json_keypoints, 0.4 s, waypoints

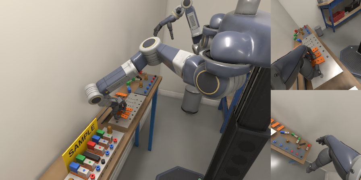R 375 -434 324, 0 0 -100, 100 0 0, 96, tips 15 -12 123, 21 106 124, 4 106 125, -13 107 122, -28 104 102. L 449 78 24, -19 -5 -98, 9 99 -7, 11, tips 17 -28 106, 18 -63 108, 7 -44 64, -10 -42 57, -22 -41 52. Base. Camera 156 661 581, 30 -80 -52, -93 -36 2
{"right": {"points": [375.3, -433.8, 443.9, 317.0, -433.6, 324.0, 433.0, -433.6, 323.8], "thumb": [15.0, -12.0, 123.1], "index": [21.1, 105.6, 124.2], "middle": [3.9, 106.2, 125.3], "ring": [-12.5, 106.7, 121.6], "little": [-28.2, 104.4, 102.2]}, "left": {"points": [470.9, 84.3, 141.4, 450.1, 92.9, 22.5, 447.2, 62.4, 24.8], "thumb": [16.9, -27.9, 106.2], "index": [17.7, -62.7, 108.3], "middle": [6.6, -44.4, 64.1], "ring": [-9.7, -42.5, 57.3], "little": [-21.8, -41.0, 52.2]}, "base": [0.0, 0.0, 0.000]}

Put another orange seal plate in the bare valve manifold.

{"right": {"points": [375.0, -434.0, 443.9, 316.7, -433.8, 324.0, 432.7, -433.8, 323.8]}, "left": {"points": [486.4, 83.6, 142.6, 449.5, 88.0, 28.0, 448.1, 68.1, 29.4], "thumb": [14.8, -29.9, 105.2], "index": [18.5, -57.1, 105.7], "middle": [6.6, -44.5, 64.0], "ring": [-9.8, -42.6, 57.1], "little": [-21.2, -40.2, 52.9]}, "base": [0.1, -0.1, 0.000]}
